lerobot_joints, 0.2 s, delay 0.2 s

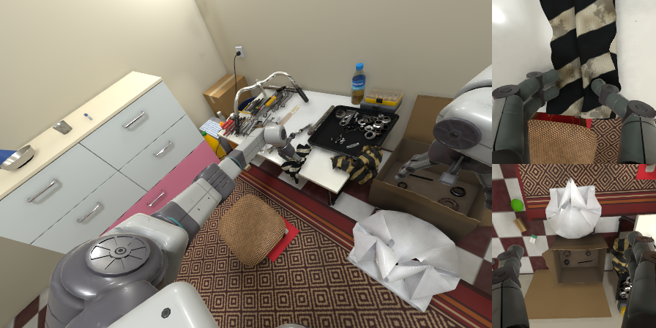R joints 102 11 -79 89 74 -98 -14, 676 44 658, 0 0 -100, 0 100 0, 126, tips 0 -75 146, 12 74 147, -12 74 147. L joints 66 39 -26 33 -126 57 -113, 748 559 379, 24 3 -97, 1 -100 -3, 41, tips 0 31 146, 12 -27 146, -12 -27 146. Torso joints 29. Camera 313 69 1135, 27 65 -71, 67 -66 -35
{"right_j1.pos": 101.5, "right_j2.pos": 10.9, "right_j3.pos": -78.8, "right_j4.pos": 89.5, "right_j5.pos": 73.6, "right_j6.pos": -97.6, "right_j7.pos": -14.1, "right_grip.pos": 100, "right_thumb_x.pos": 0.0, "right_thumb_y.pos": -74.9, "right_thumb_z.pos": 145.6, "right_index_x.pos": 11.5, "right_index_y.pos": 73.6, "right_index_z.pos": 146.7, "right_middle_x.pos": -11.5, "right_middle_y.pos": 73.6, "right_middle_z.pos": 146.7, "left_j1.pos": 65.5, "left_j2.pos": 39.3, "left_j3.pos": -25.7, "left_j4.pos": 33.1, "left_j5.pos": -126.2, "left_j6.pos": 56.8, "left_j7.pos": -113.4, "left_grip.pos": 32, "left_thumb_x.pos": 0.0, "left_thumb_y.pos": 31.1, "left_thumb_z.pos": 146.4, "left_index_x.pos": 11.5, "left_index_y.pos": -26.8, "left_index_z.pos": 146.4, "left_middle_x.pos": -11.5, "left_middle_y.pos": -26.8, "left_middle_z.pos": 146.1, "t1.pos": 29.0}

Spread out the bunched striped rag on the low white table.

{"right_j1.pos": 101.6, "right_j2.pos": 10.9, "right_j3.pos": -78.8, "right_j4.pos": 89.4, "right_j5.pos": 73.7, "right_j6.pos": -97.6, "right_j7.pos": -14.1, "right_grip.pos": 100, "right_thumb_x.pos": 0.0, "right_thumb_y.pos": -74.9, "right_thumb_z.pos": 145.6, "right_index_x.pos": 11.5, "right_index_y.pos": 73.6, "right_index_z.pos": 146.8, "right_middle_x.pos": -11.5, "right_middle_y.pos": 73.6, "right_middle_z.pos": 146.8, "left_j1.pos": 65.5, "left_j2.pos": 38.9, "left_j3.pos": -25.4, "left_j4.pos": 32.1, "left_j5.pos": -125.6, "left_j6.pos": 56.5, "left_j7.pos": -114.7, "left_grip.pos": 45, "left_thumb_x.pos": 0.0, "left_thumb_y.pos": 41.0, "left_thumb_z.pos": 146.8, "left_index_x.pos": 11.5, "left_index_y.pos": -32.3, "left_index_z.pos": 146.4, "left_middle_x.pos": -11.5, "left_middle_y.pos": -34.1, "left_middle_z.pos": 146.8, "t1.pos": 28.7}
